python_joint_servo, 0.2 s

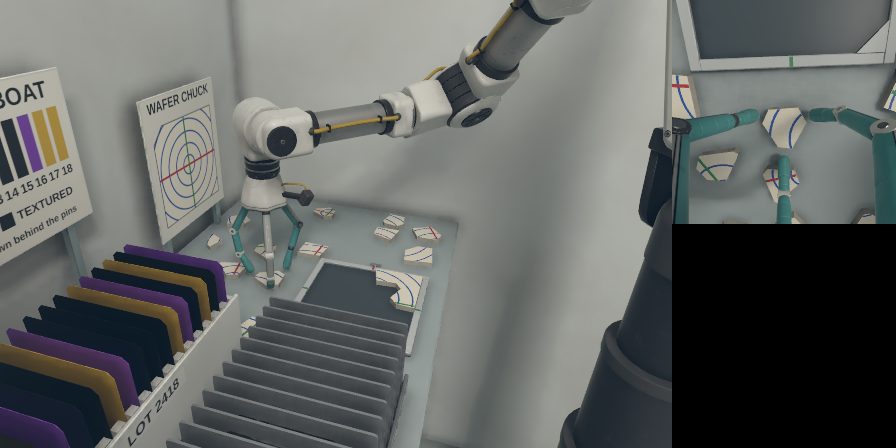R joints -4 45 -9 101 43 -88 -13, 401 -478 824, 0 0 -100, 89 46 0, 65, tips 0 -39 199, 34 19 199, -34 20 199. Torso joints 539. Base. Camera 458 304 1337, -21 -86 -47, -97 23 1
arm.servo_j([-0.064, 0.791, -0.154, 1.764, 0.755, -1.538, -0.232])
arm.gripper.move(0.065)
arm.move_thumb(0.000, -0.039, 0.199)
arm.move_index(0.034, 0.019, 0.199)
arm.move_middle(-0.034, 0.020, 0.199)
torso.move(0.539)
base.move(0.000, 0.000, 0.000)

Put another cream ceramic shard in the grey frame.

arm.servo_j([-0.067, 0.783, -0.164, 1.743, 0.744, -1.513, -0.241])
arm.gripper.move(0.066)
arm.move_middle(-0.035, 0.020, 0.199)
